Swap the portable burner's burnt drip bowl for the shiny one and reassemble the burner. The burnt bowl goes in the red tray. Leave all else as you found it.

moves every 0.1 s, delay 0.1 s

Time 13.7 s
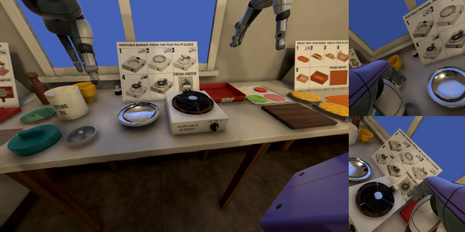C534 R547504339500600500447500585096t515488623i521606624m504606625r487607622e603506286 L449517320500600500553500415096t515512623i521394624m504394625r487393622e415510257 E468535

hold
B501498497
B503493488
B506486476
B509479464
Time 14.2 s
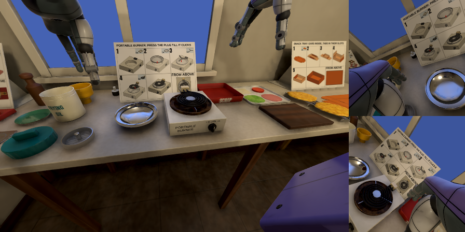C534 R547504339500600500447500585096t515488623i521606624m504606625r487607622e603506286 L449517320500600500553500415096t515512623i521394624m504394625r487393622e415510257 E468535

B511472454
B513468446
B513465441
B514464440
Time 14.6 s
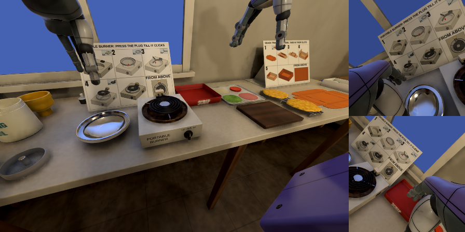C534 R547504339500600500447500585096t515488623i521606624m504606625r487607622e603506286 L449517320500600500553500415096t515512623i521394624m504394625r487393622e415510257 E468535

B513465441
B513466443
B512470449
B510475457
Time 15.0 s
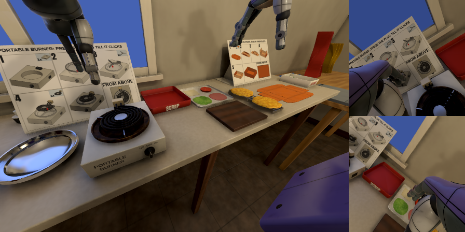C534 R547504339500600500447500585096t515488623i521606624m504606625r487607622e603506286 L449517320500600500553500415096t515512623i521394624m504394625r487393622e415510257 E468535

B508481467
B505487479
B502495491
hold
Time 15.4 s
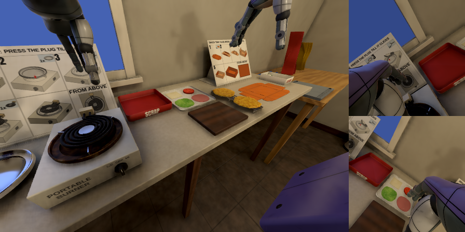C534 R547504339500600500447500585096t515488623i521606624m504606625r487607622e603506286 L449517320500600500553500415096t515512623i521394624m504394625r487393622e415510257 E468535

hold
hold
hold
hold
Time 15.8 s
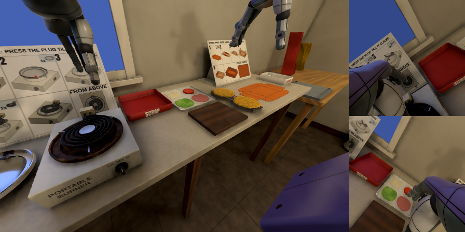C534 R547504339500600500447500585096t515488623i521606624m504606625r487607622e603506286 L449517320500600500553500415096t515512623i521394624m504394625r487393622e415510257 E468535

hold
E502500
E519499
E549497
E582495
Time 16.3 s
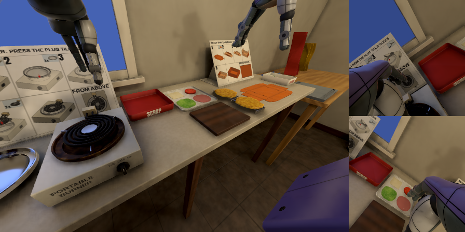C534 R554504336500600500453500588096t515488623i521606624m504606625r487607622e607506279 L455517323500600500547500412096t515512623i521394624m504394625r487393622e417510262 E472535

E606494
E612493
E597494
E565496
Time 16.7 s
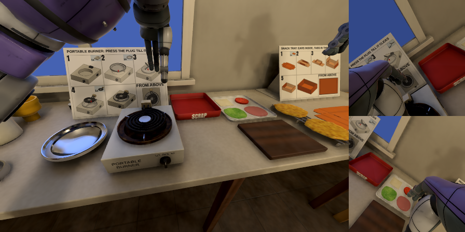C532 R594504300500600500494500600096t515488623i521606624m504606625r487607622e617507227 L499518331500600500505500400096t515512623i521394624m504394625r487393622e439511292 E497533

hold
hold
hold
hold
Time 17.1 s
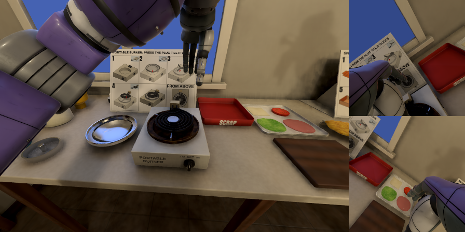C532 R602505288500600500506500600096t515488623i521606624m504606625r487607622e616507212 L511518330500600500494500400096t515512623i521394624m504394625r487393622e447511298 E503533

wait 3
Lr500501500
Li501500500m501500500r500518501
Li502500500r501548490
Lm502500500r502563461
Li502500500r502545449
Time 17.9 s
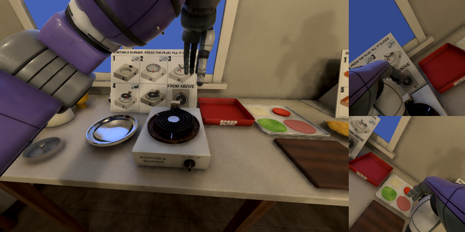C532 R602505288500600500506500600096t515488623i521606624m504606625r487607622e616507212 L511518330500600500494500400096t515512623i523395624m505394625r488442610e447511298 E503533

Lr502518456
Lr501501482
Lr500501493
Lr500500498
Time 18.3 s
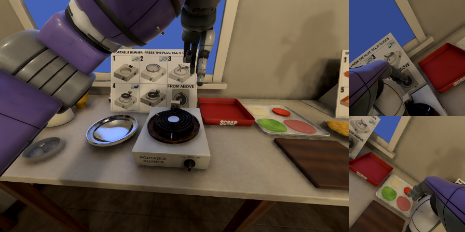C532 R602504288500600500506500600096t515488623i521606624m504606625r487607622e616507212 L511518330500600500494500400096t515512623i524395624m506394625r490460567e447511298 E503533

Ri499500500m500495500r500499500 Lr500500498
Ri497500500m500471496r500482501
Ri495500500m501447477r501452490
Ri495500500m502447460r502437461
Rm502468455r502455449
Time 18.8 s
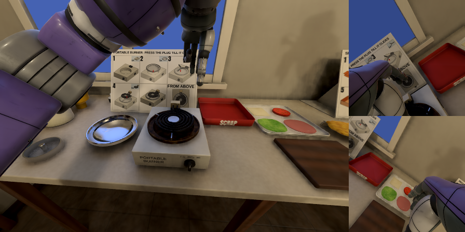C532 R602504288500600500506500600077t515488623i516605624m505555604r488558610e616507212 L511518330500600500494500400096t515512623i524395624m506394625r490460566e447511298 E503533

hold
Rm500499489r501498480
Rm500499496r500500492
Rr500500495
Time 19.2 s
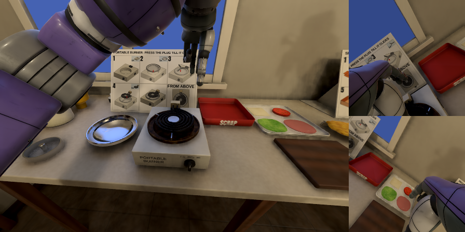C532 R602504288500600500506500600072t515488623i515605624m506544576r490540568e616507212 L511518330500600500494500400096t515512623i524395624m506394625r490460566e447511298 E503533

R499505501t500503501i500494502r500500498 L498503504t500497501i500506501m500503500
R497522502501499500500t500505502 L490513517497500500500t500491501i500508501m500509500e485498499
R494540504501498500500t500507501i500492501 L482524531494500500500t500488501i500510501m500512500e476497498
R492549506501497500500t500508501i500495500 L478528538493500500500t500488500i500511500m500512500e478497498
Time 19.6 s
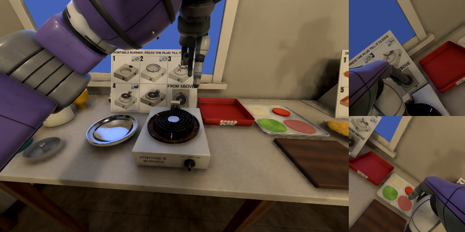C532 R601513289500600501505499600063t515493624i515599626m506543574r490540566e619516214 L507523336500600496494496400087t515504624i524403626m506402625r490460566e442511298 E503533

R490549506501497500500t500508500i500494500 L479528538494500500500t500489500i500511500m500512500e485504500
R484548508502496501500t500509499i500491495 L482528535495500500500t500487500i500511500m500512500e492510502
R476541512503495501500t500510493i500488489 L485530530496501500500t500486500i500511500m500512500
R465531516503494500500t500512486i500488485 L489532522497500500500t500487500i500511500m500512500
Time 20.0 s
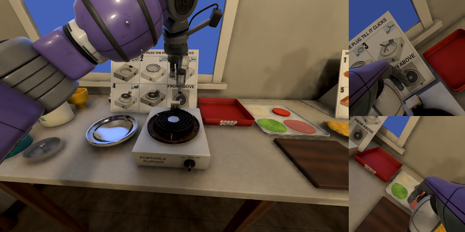C532 R594532293499600504499496600045t516505623i515586621m506543574r490540566e621537219 L499535350499599487493487401057t515489624i524417626m506417625r490460566e437514298 E503533

R457520519504493500500t500511484i500495490 L491529513t500490500i500512500m500512500
R454510521505492501500t500505491i501496493 L495517505500500500500t500498500i500502500m500502500r500500499
R453505521505491501500t501505494i501496496 Lt501486497i499508498m500507498r500500497
R452502521505491501500i501495497 L501500500t500498500i500503500m500503500r500501500
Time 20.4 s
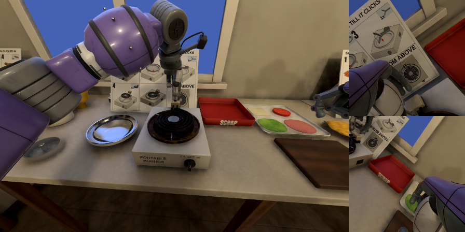C532 R575538301499600510488490599031t516515609i516578609m506543574r490540566e620522217 L497543354499599486493486401038t515479624i524426625m506426625r490460565e436519299 E503533

R453502521505492502500t501507498i501493499 Lt500501500i500501500m500501500r500500501
R454501522505492502500t500505499 Lt500492498i500505499m500505499r500500499
R455501522505491502500t501508499i501493500 Lt500501500i501500500m501500500r500500501
R455501523506491502500t501509500 Lt500492499i500504499m500504499r500500499
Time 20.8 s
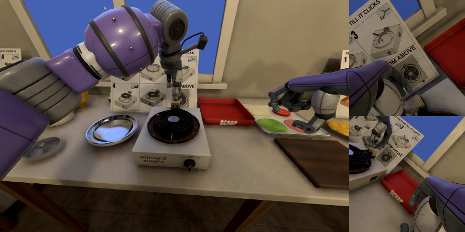C532 R556539310496599515476484596020t517522606i517571608m506543574r490540566e613498222 L497543354499599486493486401026t516472623i524432624m506431624r490460565e436519299 E503533

R458501522505492502500t501508500i500495500 Lt499505502i500497501m500498501r500500501
R474500514503495501500i500495500
R490499506t500499500 Lt500505501
Rt500499500
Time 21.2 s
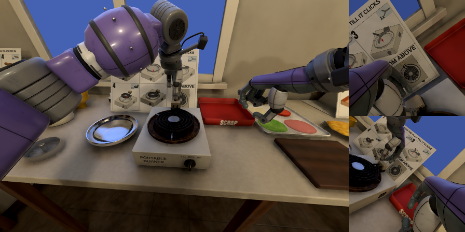C532 R545540316494598519469480593009t518530606i518565608m506543574r490540566e607490230 L497543354499599486493486401032t515476625i524429625m506429625r490460566e436519299 E503533

Rt500501500
Rt500500499i501498499
Rt500499500i500499500
Rt500501499i500498499 L500506501
Rt500505499i500496499m500501498r500500498 L500515503
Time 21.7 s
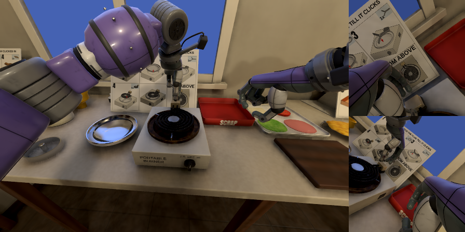C532 R545539316494598520470480593009t518529606i518563607m506543574r490540566e607490230 L497543354499599486493486401033t515477624i524429625m506429625r490460566e436519299 E503533

Rt501508497i501494497m500500497r500500497 L500519503
Rt500500501i500501501m500500501r500500501 L500516502
Rm500500502r500500502 L500509500
Rr500500502
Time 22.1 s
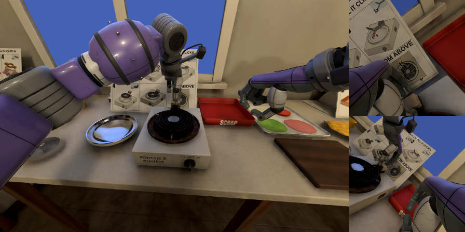C532 R545539316494598520470479593003t518533605i518561607m506543573r490540565e607490230 L497550355499599486493486401033t515477624i524429625m506429625r490460566e435523300 E503533

hold
Lt500498500i500503500m500502500
Lt501494499
Lt501487498i499506499m500505499r500500497
Lt502481495i499508498m500508497
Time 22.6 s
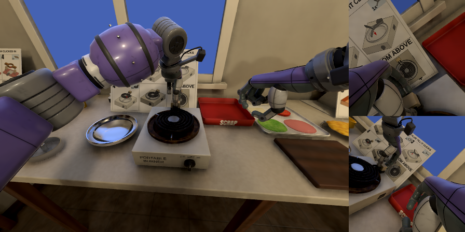C532 R545539317494598520470479593008t518531607i518563608m506543574r490540566e607490230 L497550355499599486493486401029t515475624i524431625m506431625r490460566e435523300 E503533

Lt502487497i499505499m500506498r500500497
Lt502481494i500506498m500506498r500500497
Lt503479493i499507498m500506498
Lt503477493i499508498m499507498r500500497
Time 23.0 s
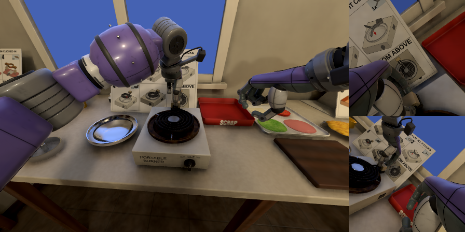C532 R545539317494598520470479593008t518531607i518563608m506543574r490540566e607490230 L497550355499599486493486401020t514471624i523436624m506436623r490460562e435523300 E503533

Li499508498m499507498r500499497
hold
Lr500499497
Lm500507497r500499498
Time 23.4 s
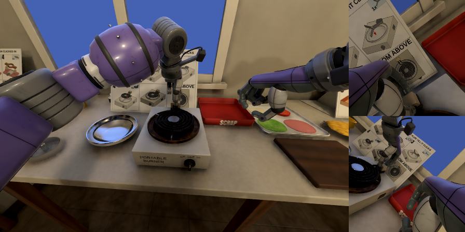C532 R545539317494598520470479593008t518531607i518563608m506543574r490540566e607490230 L497550355499599486493486401019t514471624i523436624m506436624r490459558e435523300 E503533

Lt503477492
hold
L499499502r500499499
L499498503
L499496503
L500493503
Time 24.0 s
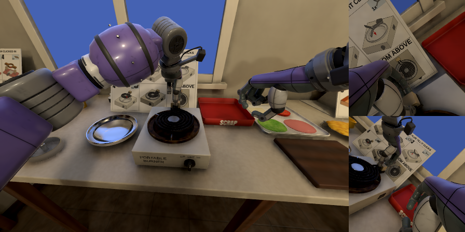C532 R545539317494598520470479593008t518531607i518563608m506543574r490540566e607490230 L497550355499599486493486401019t514471624i523437624m506437624r490457556e435523300 E503533

L499488502
L499484502
L499480502
L501481500t502481494i499507498m500506498
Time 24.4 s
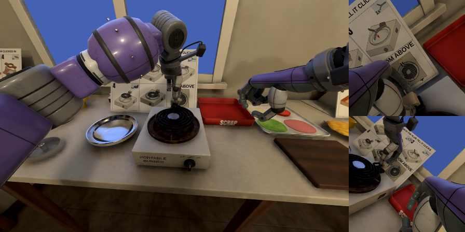C532 R545539317494598520470479593008t518531607i518563608m506543574r490540566e607490230 L497545355499599486493486401019t515470624i523436625m506436623r490457556e436520299 E503533

L501487499t501485495i500505498m500504499
L500495500t502484495i500506498m500505499
Lt502481494i499507498m500506498
L500499500499500500500t502479493i499509498m500508498
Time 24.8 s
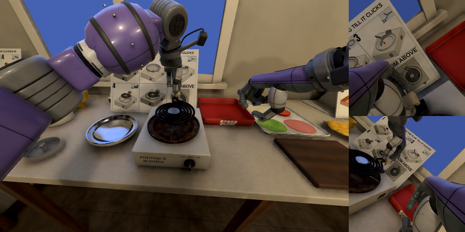C532 R545539317494598520470480593008t518531607i518563608m506543574r490540566e607490230 L497541355499599487493487401020t515470624i524436624m506436624r490457556e437518299 E503533

Lt502478492m499508497
Lt502477492i499511497m499510497
L495498500
L478492499e482495497
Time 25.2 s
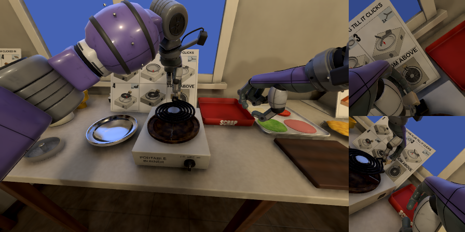C532 R545539317494598520470480593008t518531607i518563608m506543574r490540566e606490230 L497541355499599486493486401019t515470624i524436625m506436624r490457556e437518299 E503533

L461485498e470494493
L452482496e465495491
L451482495e465496489
L452481494
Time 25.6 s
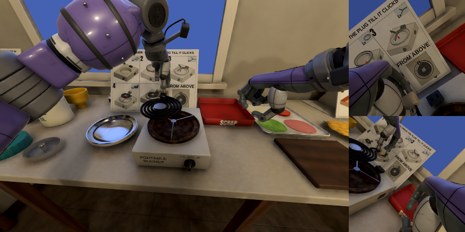C532 R545540317494598520470479593008t518531607i518563608m506543574r490540566e607490230 L481535354499599486493486401019t515470624i524436625m506436624r490457556e423516296 E503533

L453480494
L453482495
L452484497
L452489499
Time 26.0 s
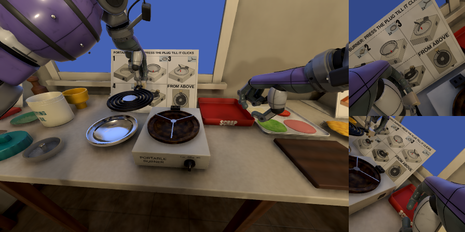C532 R545540317494598520470479593008t518531607i518563608m506543574r490540566e607490230 L461528352499599486493486401019t515470624i524436625m506436624r490457556e411515290 E503533

L451494499e475500485
L451499498e473502482
L451500497
L451500496
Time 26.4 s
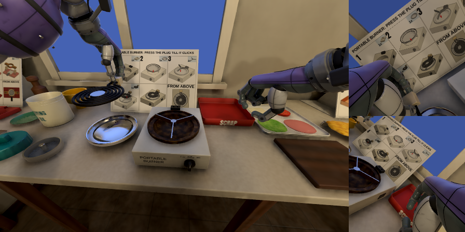C532 R545540317494598520469479593008t518531607i518563608m506543574r490540566e607490230 L441526351499599486493486401019t515470624i524436625m506436624r490457556e400516284 E503533

L449501495
L450500494
L451499494
L452499495
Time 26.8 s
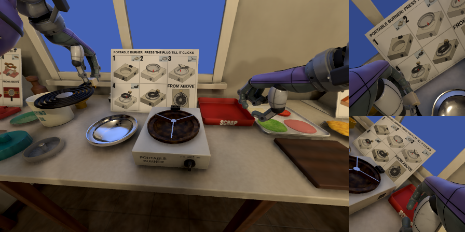C532 R545539317494598520469479593008t518531607i518563608m506543574r490540566e607490230 L420526349499599486493486401019t515470624i524436625m506436624r490457556e392518277 E503533

L451500496
L451499496e490498488
L455499496e492497489
L475499497e496497494
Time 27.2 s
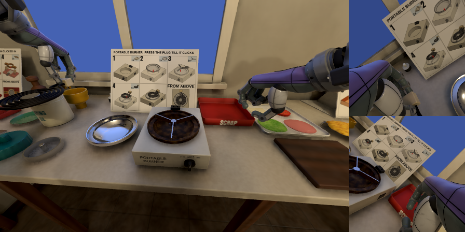C532 R545540317494598520470479593008t518531607i518563608m506543574r490540566e607490230 L399526348499599486493486401019t515470624i524436625m506436624r490457556e387519272 E503533

L491500499
hold
L501499500
hold
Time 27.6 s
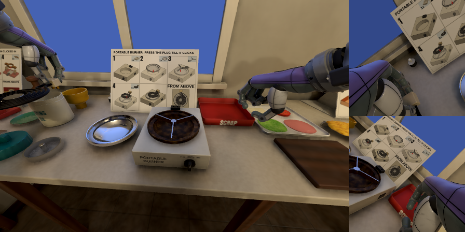C532 R545540317494598520470480593008t518531607i518563608m506543574r490540566e606490230 L395526347499599486493486401019t515470624i524436625m506436624r490457556e387518271 E503533

hold
R501500500
R503499500500501501500
R508498500501502501500
R513498499501504502500
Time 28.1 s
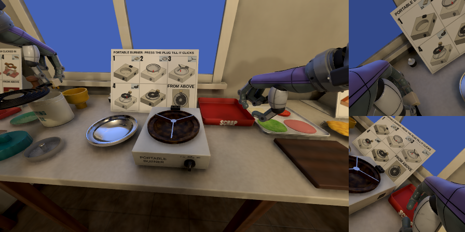C532 R546539317493598520470479593008t518531607i518563608m506543574r490540566e607491229 L395526347499599486493486401019t515470624i524436625m506436624r490457556e387518271 E503533

R518497499501506502500
R522496498502507503500e508511485
R525496497502507504500e509513482
R526498496501508505500e511517482
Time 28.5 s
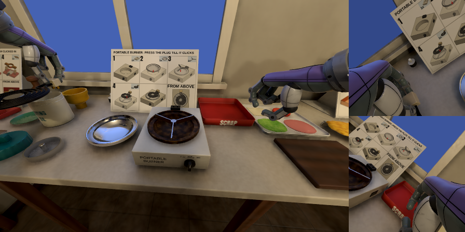C532 R553538316491597523479476595008t518531607i518563608m506543574r490540566e611496222 L395526347499599486493486401019t515470624i524436625m506436624r490457556e387518271 E503533

R527500496501509505500e512521483
R526501496501508506500e512525483
R523503495501507508500e512530485
R519506495501507509500e511534489
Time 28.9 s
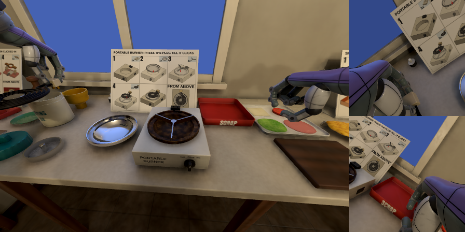C532 R564538314485595526492473596008t518531607i518563608m506543574r490540566e617507216 L395526347499599486493486401019t515470624i524436625m506436624r490457556e387518271 E503533

R513509497500505509500e510535494
R506511498500503509500e508537499
R498511500500501510500e507539504
R489512502499499510500e506539513
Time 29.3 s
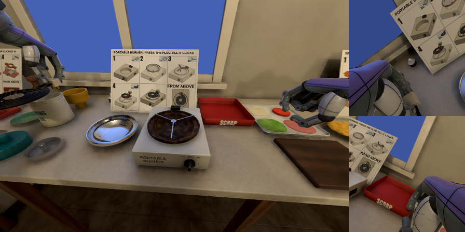C532 R568541313474592528503472596008t518531607i518563608m506543574r490540566e620523215 L395526347499599486493486401019t515470624i524436625m506436624r490457556e387518271 E503533

R480511505499496508500e503538521
R473510506499494506500e500534528
R466507506499492505500e497529532
R459503506499490504500e494523538
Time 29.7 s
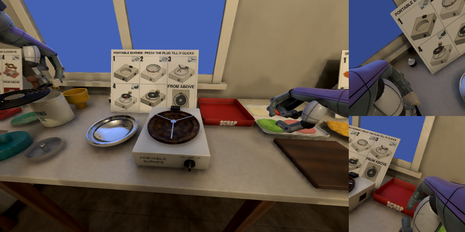C532 R559546315462589524500473596008t518531607i518563608m506543574r490540566e620537226 L395526347499599486493486401019t515470624i524436625m506436624r490457556e387518271 E503533

R454501505500488501500e491517542 Lt501476492i498510497m500509497
R453500504500488499500e489509542
R452498501501487497500e486501542
R452497499501487494500e485494542
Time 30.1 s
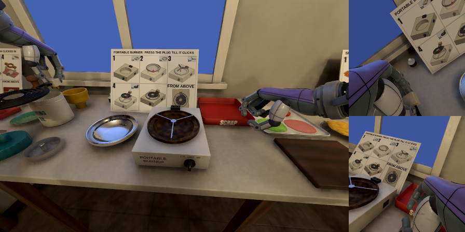C532 R539546317457589517484474595008t518531607i518563608m506543574r490540566e616542243 L395526347499599486493486401019t514470624i523436625m506436624r490457556e387518271 E503533

R455497496502488492500e483489540
R458497495503489491500e483485536
R462498494503490490500e483481532
R468499493503491490500e483480527
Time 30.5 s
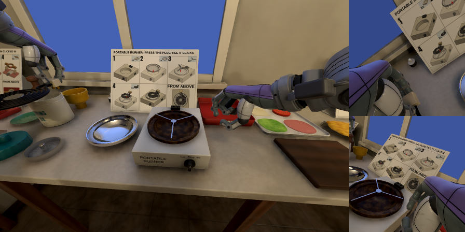C532 R521545315466593513464474590008t518531607i518563608m506543574r490540566e609536259 L395526347499599486493486401019t514470624i523436625m506436624r490457556e387518271 E503533

R472499493503492490500e484479523
R477500494503493490500e485479519
R482500494503495490500e484481517
R486500495503496491500e487483513
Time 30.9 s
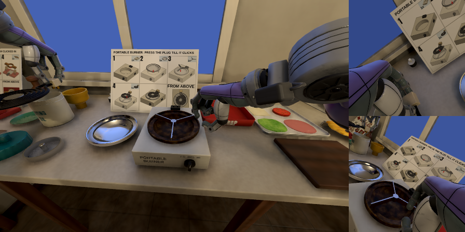C532 R511545313479597514451477584008t518531607i518563608m506543574r490540566e602527268 L395526347499599486493486401019t514470624i523436625m506436624r490457556e387518271 E503533

R489501496503497493500e491487509
R493501498502497495500e494489505
R495500498501498497500
hold
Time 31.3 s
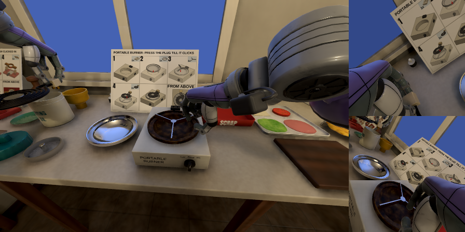C532 R507546312488598517445479581008t518531607i518563608m506543574r490540566e599522271 L395526347499599486493486401019t514470624i523436625m506436624r490457556e387518271 E503533

hold
hold
R500511500
R500523499
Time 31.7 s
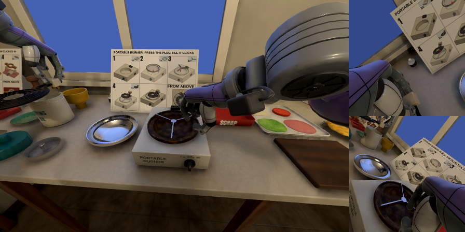C532 R506546311488598517445479581008t518531607i518563608m506543574r490540566e599523271 L395526347499599486493486401019t514470624i523436625m506436624r490457556e387518271 E503533

R500529499
R500526499
R500521500
R501515500
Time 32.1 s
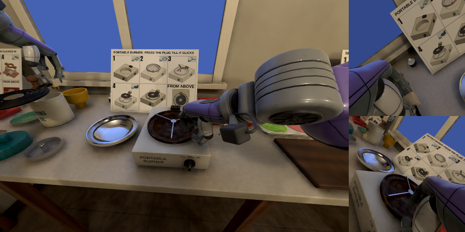C532 R506557311488598517445479581008t518531607i518563608m506543574r490540566e599529271 L395526347499599486493486401019t514470624i523436625m506436624r490457556e387518271 E503533

R501507500
R500504500500500499500t500503500i500497500
R500504501t500504500i500495500
hold
